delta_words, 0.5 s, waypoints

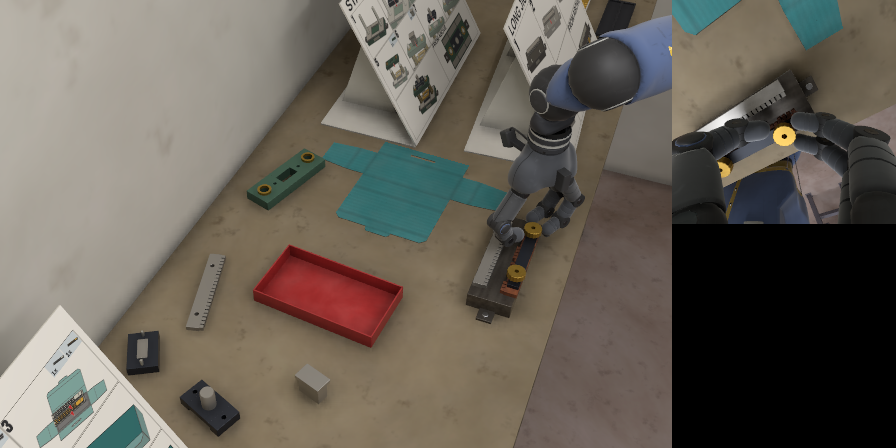R 293 944 961, 0 100 -1, 85 1 53, 26, tips 0 -28 160, 15 17 158, -15 23 161. Base. Camera 987, -1 69 72, 100 1 0

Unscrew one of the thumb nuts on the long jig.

R right 0 close 2t500503499i500505502m500500499 B500500500
